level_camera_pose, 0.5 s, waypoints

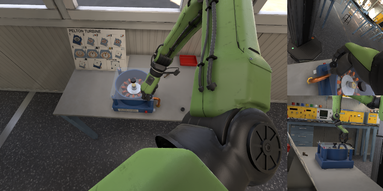R 37 569 364, 5 99 10, -68 10 -73, 23, tips 15 27 124, 24 66 125, 6 65 125, -10 40 66. Base. Head -37 57. Camera 746, 0 84 54, 100 0 0
R509642341505599510432510427023t500500500i500500500m500500500r500500500 B500500500 E500500

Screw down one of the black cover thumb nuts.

R509642341505599510431510428003t502521494i499489497m500488496r500500497
